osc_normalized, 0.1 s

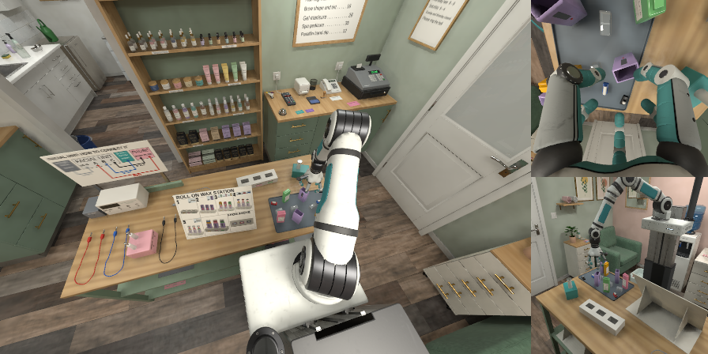R 541 -249 176, -1 0 -100, 69 -72 -1, 76, tips 0 -46 147, 44 -14 147, 27 37 147, -27 37 147, -44 -14 147. Base. Head -14 53. Camera 15 167 1073, 59 -15 -80, -25 -97 0

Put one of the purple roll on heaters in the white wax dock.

[0.020, 0.023, -0.006, -0.002, -0.005, -0.096, 0.04, 0.000, 0.000, 0.000, 0.000, 0.000, 0.000, 0.000, 0.000, 0.000, 0.000, 0.000, 0.000, 0.000, 0.000, 0.000, 0.000, 0.000, 0.000, 0.000, 0.000]
